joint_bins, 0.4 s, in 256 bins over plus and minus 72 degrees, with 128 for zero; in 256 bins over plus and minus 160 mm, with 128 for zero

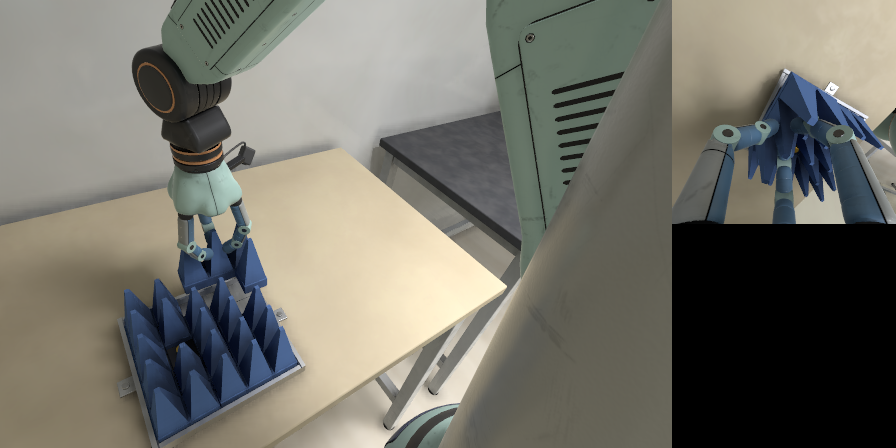R joints -34 19 109 -8 47 -151, 366 245 135, -1 -3 -100, -98 -17 1, 17, tips 0 -15 145, 15 9 146, -15 9 145. Torso joints 274. Base. Camera -44 269 538, 66 -37 -65, -38 -91 13

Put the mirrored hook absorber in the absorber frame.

127 131 129 128 124 126 4 128 124 130 133 132 132 124 131 132 128 128 128 128
